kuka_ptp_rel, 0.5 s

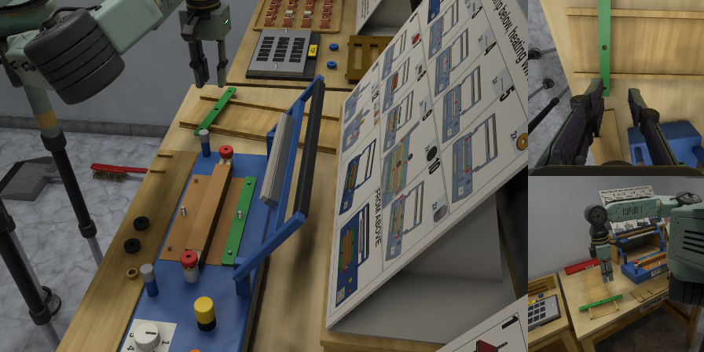R joints 53 109 -70 132 117 -92 3, 532 103 130, 1 -1 -100, 99 -17 1, 30. Torso joints 606. Base. Camera 793 -822 660, -13 76 -64, 99 14 -4

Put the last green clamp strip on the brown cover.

PTP_REL {A1 -4.91, A2 -1.71, A3 -6.66, A4 3.34, A5 -5.75, A6 4.72, A7 6.52}
